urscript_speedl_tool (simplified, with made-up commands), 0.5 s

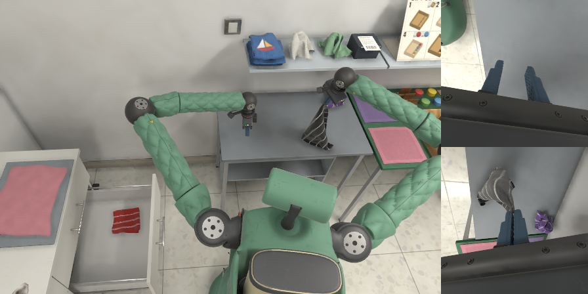R 545 1084 1118, -2 96 28, -43 -26 86, 2. L 179 1268 1086, 9 100 -1, 9 0 100, 37. Base. Camera 2120, 2 79 61, 100 -3 0

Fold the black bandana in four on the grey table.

right: speedl(in_tool([0.102, 0.044, -0.120, -0.05, -0.02, 0.39]), a=5)
right: rq_move(251)
left: speedl(in_tool([0.000, 0.000, 0.000, 0.00, 0.00, 0.00]), a=5)
left: rq_move(168)
set_base([0.000, 0.000, 0.000])
